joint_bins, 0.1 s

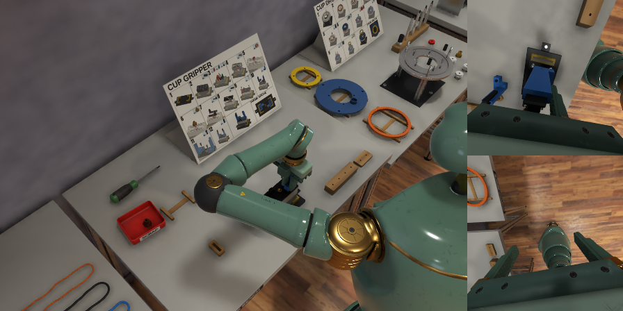R joints 143 84 -113 131 -119 129 -128, 330 -360 233, 0 0 -100, -77 -64 0, 110. L joints 104 58 -97 126 -123 105 -25, 396 238 121, -1 1 -100, -86 -50 0, 17. Torso joints 306. Base. Camera -325 598 1184, 62 -17 -76, -26 -97 0

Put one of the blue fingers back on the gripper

128 128 128 128 128 128 128 255 128 128 128 128 128 128 128 0 128 128 128 128
